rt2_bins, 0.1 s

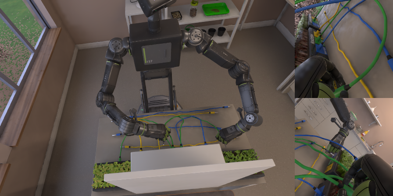R 539 -15 219, 22 33 -92, -8 95 32, 1, tips 19 34 106, 19 57 108, 6 45 63, -11 43 56, -22 41 51. L 537 336 45, 30 -3 -95, 6 100 -1, 1, tips 17 -35 105, 18 -57 108, 6 -45 62, -10 -43 56, -22 -42 51. Base. Camera 830 -43 1035, -56 -4 -83, 7 99 -10

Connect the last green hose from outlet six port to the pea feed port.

0 131 129 121 129 130 130 254 128 128 128 128 128 128 128 128 128 128 128 128 128 128 128 130 128 121 128 130 129 255 129 129 129 128 129 127 128 128 128 128 128 128 128 128 128 128 128 128
